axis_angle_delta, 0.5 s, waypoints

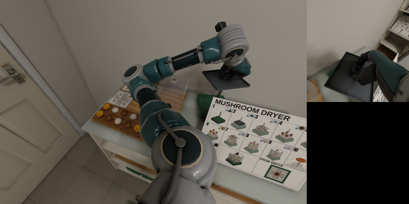R -44 -622 326, 15 -37 -92, -87 -48 6, 23, tips 15 29 124, 24 67 125, 7 67 126, -10 43 56, -22 42 51. Base. Head -68 45. Camera 82 -81 613, 26 -65 -71, -93 -37 0

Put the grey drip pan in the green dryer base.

position: -6.8 -1.2 -0.5; rotation: 0.02 -0.11 -0.99 11.4; gripper: 0.8; thumb: 0.2 1.9 -0.6; index: -0.1 -0.9 -0.3; middle: 0.0 -0.9 -0.4; ring: 0.0 0.0 0.0; little: 0.1 -0.1 0.1
base: 0.0 0.0 0.0
